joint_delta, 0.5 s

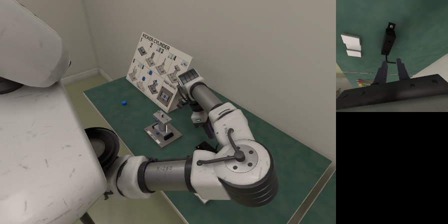R joints 56 115 -81 128 -86 98 -54, 648 -5 130, 25 -39 -89, 82 58 -2, 26. Torso joints 580. Base. Camera 231 -327 669, 42 62 -66, 83 -55 1

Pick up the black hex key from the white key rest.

R560441550483532482271500 B500500500
